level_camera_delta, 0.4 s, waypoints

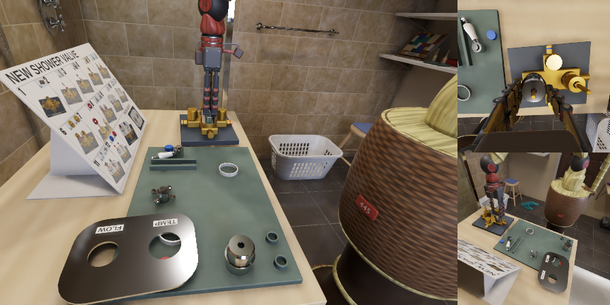R -44 256 726, 0 100 0, -16 0 99, 51. Camera 372, 4 51 86, 100 -8 0

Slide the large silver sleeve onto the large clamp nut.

R500500500500500500515
